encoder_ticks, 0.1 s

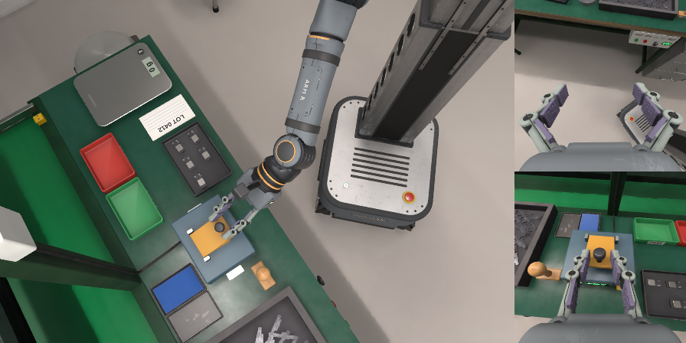R joints -8 15 72 -46 -32 82, 475 -449 870, 61 -53 -59, -65 -76 -1, 36. L joints -20 37 106 59 -46 145, 460 268 996, 55 -40 -73, -57 -82 2, 106. Torso joints 937. Camera 624 -335 1784, -29 -7 -95, -20 98 -1
1953,2223,2866,1528,1686,2978,36,1822,2468,3259,2718,1523,3693,106,937

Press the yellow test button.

1968,2206,2823,1474,1697,3026,36,1822,2468,3258,2718,1523,3693,106,937
